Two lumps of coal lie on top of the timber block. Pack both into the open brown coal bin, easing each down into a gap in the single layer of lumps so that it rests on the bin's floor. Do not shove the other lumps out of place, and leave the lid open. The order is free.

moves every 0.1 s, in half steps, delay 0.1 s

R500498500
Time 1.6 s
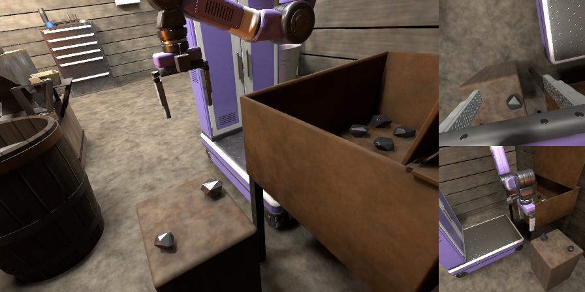C531 R470556392500600500589500545110e545514423

hold
R499498493499496501500
R498498483499492501500
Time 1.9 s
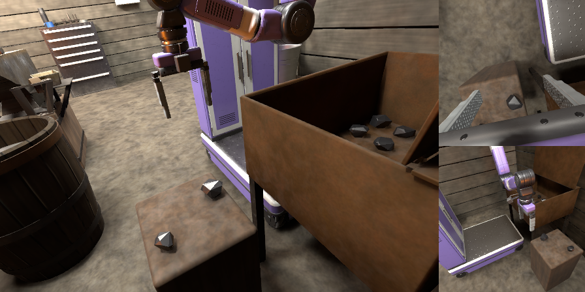C531 R470556392500600500589500546110e545514423

R495498473499488501500e492496500
R492498461497484503500e489496502
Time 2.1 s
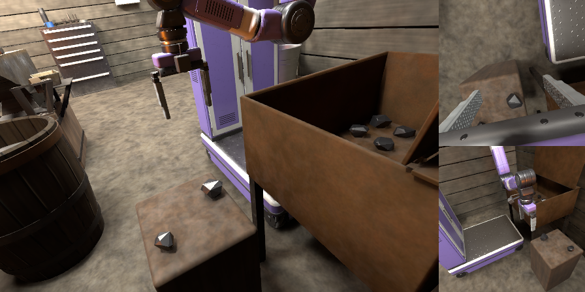C531 R470556389499600499587501549110e544513423

R493500453496480504500e487496501
R495502446495476507500e486494502
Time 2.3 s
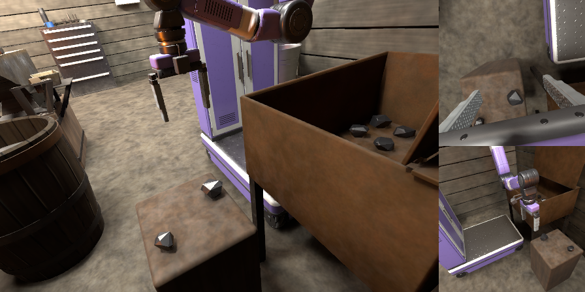C531 R469556386499600498584502553110e543513423

R496502442495472507500e484492503
R499506439496470504500e480492502
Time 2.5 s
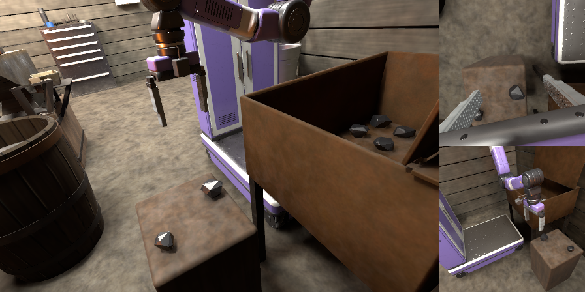C531 R468556378496600497577505563110e540512423

R501510438496468504500e479492503
R506516441497468505500e478492506
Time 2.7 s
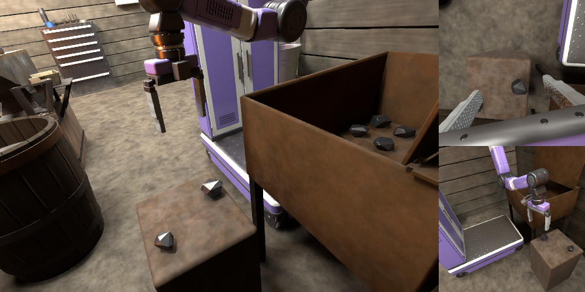C531 R468558371495600495569507572110e538511423

R510520445498468504500e478490509
R515526454499468501500e478490511
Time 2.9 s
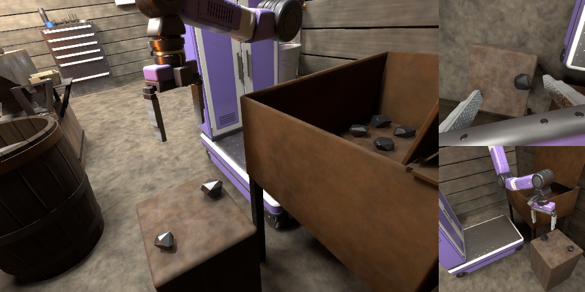C531 R469560365494600494559509580110e535510424

R518530463499468501500e479492513
R520536471500470500500e481492514
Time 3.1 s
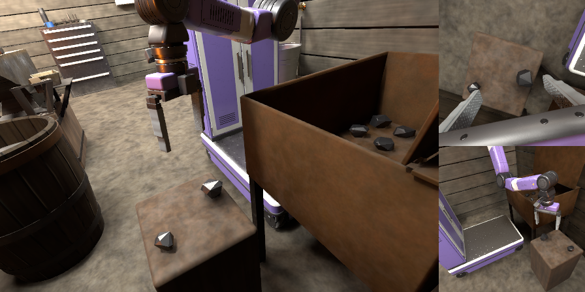C531 R471563360495600493549509587110e533509425

R521540481503472500500e481492514
R520542493504474499500e482492516
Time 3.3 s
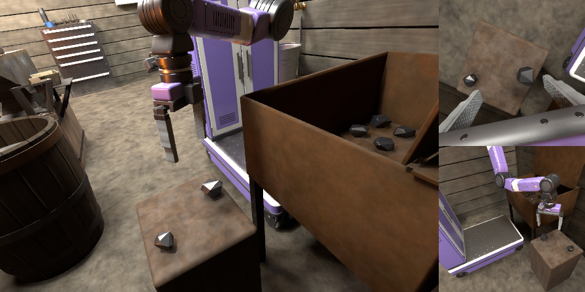C531 R473568357495600494539508592110e530507427

R521544503503476497500e483494517
R519542510503480497500e485494519
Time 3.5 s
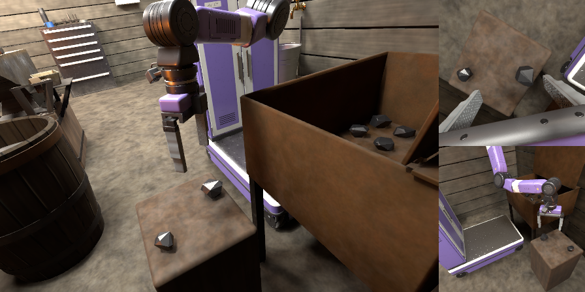C531 R475572356496600495531506595110e529507427

R519540512504484496500e488494516
R516534515504488496500e489496512
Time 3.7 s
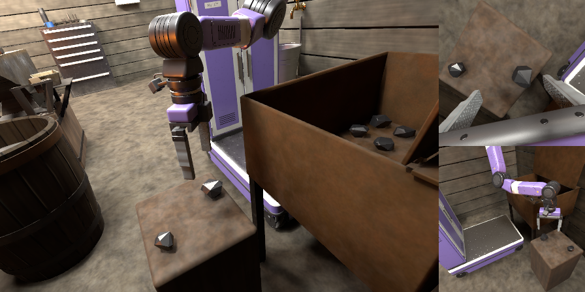C531 R478578358498600497522504597110e527506430

R513528515503490497500e492496512
R510522515503492497500e494498511
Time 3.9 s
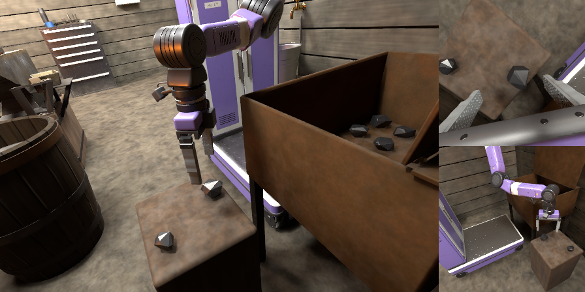C531 R479582359499600498518502598110e526506432

R508514512501494499500e495498507
R504508507e497500505
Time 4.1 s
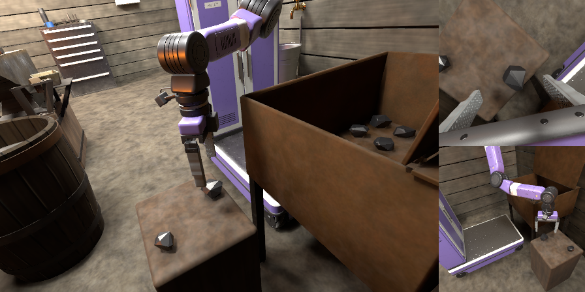C531 R480584361500600499515501599110e526505432

R500502503500498500500e499498501
hold
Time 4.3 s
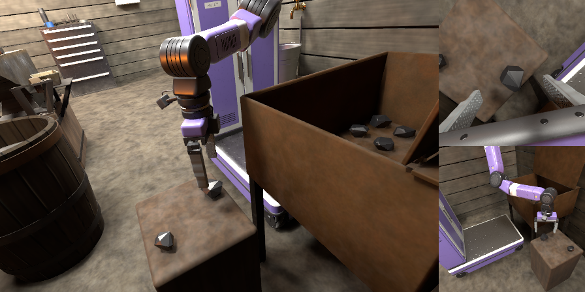C531 R480586361500600500514500599110e526505433

R500496500
hold
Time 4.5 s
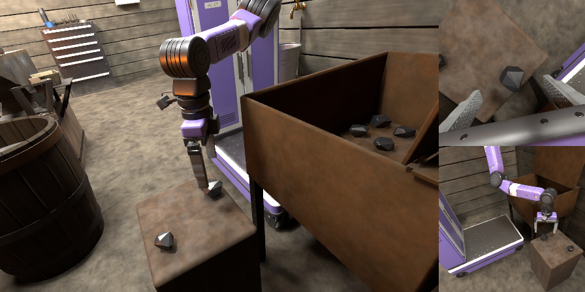C531 R480585361500600500514500599110e526505433

hold
hold
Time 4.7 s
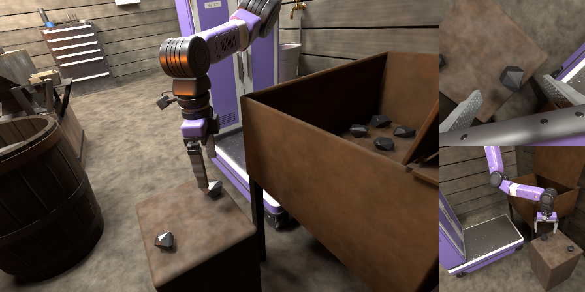C531 R480585361500600500514500599110e526505433

R501496501
R501494501
hold
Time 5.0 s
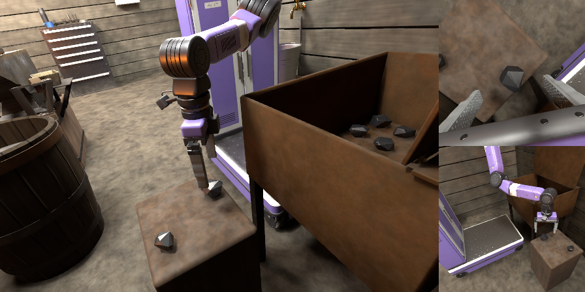C531 R480585361500600500514500599110e526505433

R500498500
hold
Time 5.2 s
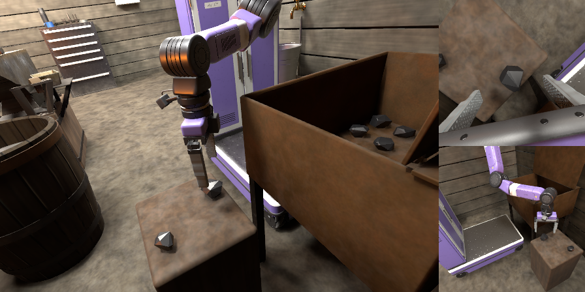C531 R480585361500600500514500599110e526505433

R500498500500500500496
R501500501500496500500
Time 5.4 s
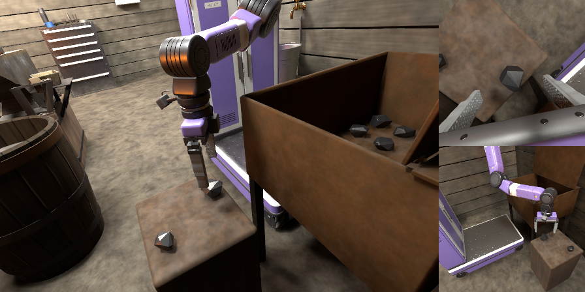C531 R480585361500600500514500599110e526505433

R501504501500488500490
R501510501500478500500
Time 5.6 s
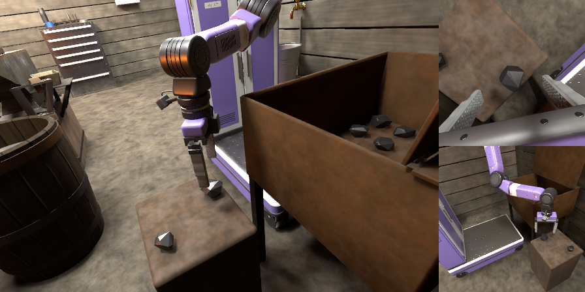C531 R480586362500600500509500600100e525505433

R501516501500470500493
R501518501500464500500
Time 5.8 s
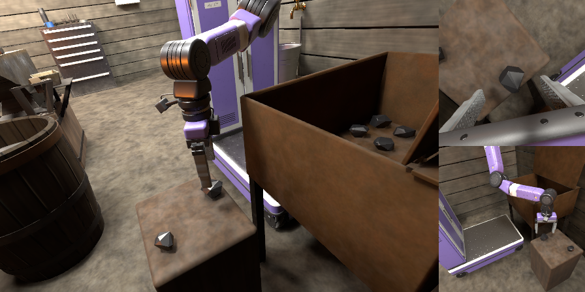C531 R481587362500600500501500600093e525505433

R500520503500464500493
R501520501500466500500
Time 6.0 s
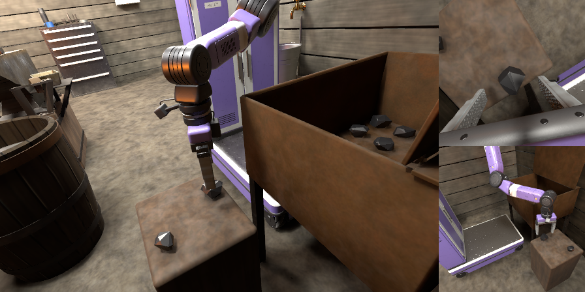C531 R480589362500600500487500599086e525505433

R501522501499466501500
R501530501499472501500
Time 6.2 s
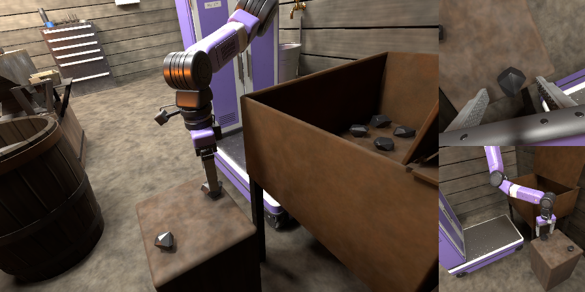C531 R481593362500600500471500596086e524504432

R500540503500480500500
R500542503500488500500
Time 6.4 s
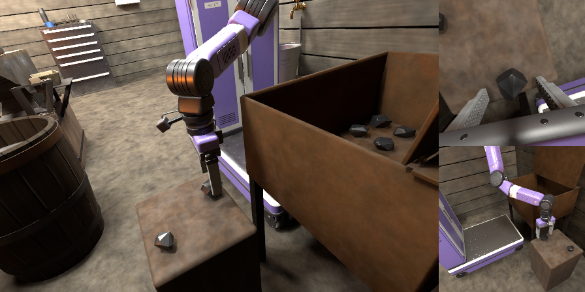C531 R481598362500600500463500593086e524504431

R501540501500494500503
R501528499
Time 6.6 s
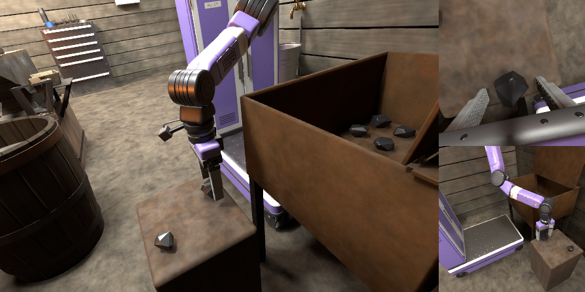C531 R481601362500600500461500592086e524503430

R500510500
R501498501499502501494
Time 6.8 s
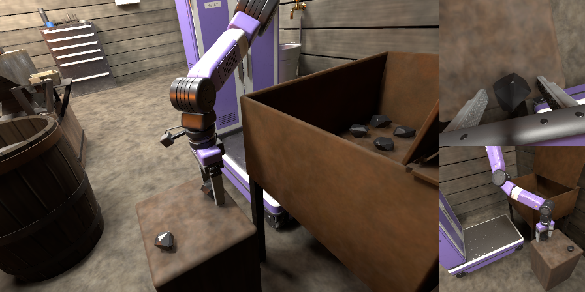C531 R481604362500600500460500592089e524503428

R501496501499502501460
R500498500500500500460
